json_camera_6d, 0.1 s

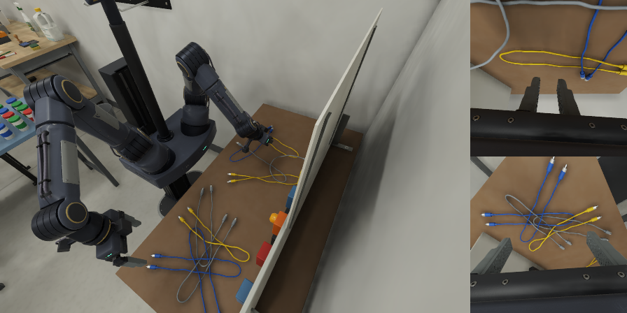R -274 243 598, 33 52 79, -40 -67 62, 110. L 163 -83 1041, 54 15 83, -65 -54 53, 25. Base. Camera 1652, -6 -65 -76
{"right": {"position": [-0.274, 0.243, 0.598], "rotation": [-0.854, 0.520, 0.012, -0.402, -0.675, 0.619], "gripper": 0.110}, "left": {"position": [0.163, -0.083, 1.041], "rotation": [-0.531, 0.825, 0.194, -0.652, -0.544, 0.528], "gripper": 0.025}, "base": [0.000, 0.000, 0.000]}

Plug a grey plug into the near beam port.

{"right": {"position": [-0.274, 0.242, 0.598], "rotation": [-0.854, 0.520, 0.012, -0.402, -0.675, 0.619], "gripper": 0.110}, "left": {"position": [0.150, -0.086, 1.050], "rotation": [-0.441, 0.887, 0.134, -0.768, -0.450, 0.455], "gripper": 0.025}, "base": [0.000, 0.000, 0.000]}
